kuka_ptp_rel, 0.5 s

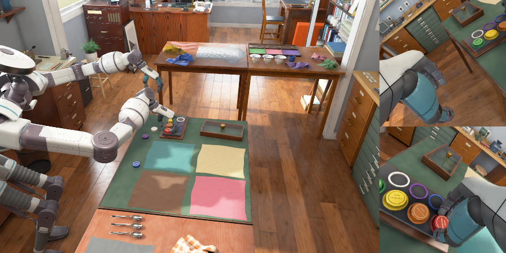R joints 111 14 -78 83 39 -92 82, 875 77 848, 0 0 -100, 95 -32 0, 30, tips 22 32 153, 30 83 155, 6 82 154. L joints 91 63 -41 90 75 -71 -1, 820 470 924, 0 1 -100, -94 33 0, 54, tips 22 -21 154, 30 -95 155, 6 -96 154. Torso joints 325. Base. Camera 741 -1430 1849, 15 82 -55, 98 -18 0

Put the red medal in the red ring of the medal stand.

R: PTP_REL {A1 -0.01, A2 -0.06, A3 -0.01, A4 -0.09, A5 -0.01, A6 0.03, A7 -0.01}
R: GRIP(37.6)
R: SET_thumb({thumb_x -0.7, thumb_y -13.9, thumb_z 2.3})
R: SET_index({index_x 0.3, index_y 9.8, index_z 1.2})
R: SET_middle({middle_x 0.0, middle_y 8.9, middle_z 0.9})
L: GRIP(54.5)
